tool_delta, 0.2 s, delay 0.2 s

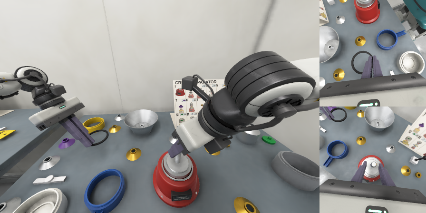R 61 267 229, -24 89 39, 86 0 52, 46. L -269 307 295, 44 90 -8, -19 0 -98, 5. Base. Camera 1207, 0 46 89, 100 0 0

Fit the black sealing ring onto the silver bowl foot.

R474529448500499501500 L594508483505501491495 B500500500
